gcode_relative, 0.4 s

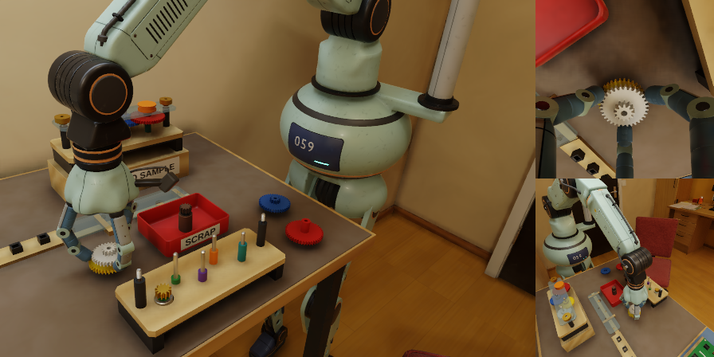R 621 -26 37, -1 -1 -100, 94 35 -1, 47, tips 0 -32 146, 27 16 146, -27 15 147. Base. Camera 902 434 452, -73 -49 -48, -60 80 10

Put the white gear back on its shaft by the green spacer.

G91 G1 X0.0 Y-0.1 Z7.0 A0.0 B0.0 C0.5 S29.6
M100 (thumb) 0.0 5.0 -0.7
M100 (index) -6.4 -4.2 -1.7
M100 (middle) 7.3 -4.1 -2.5
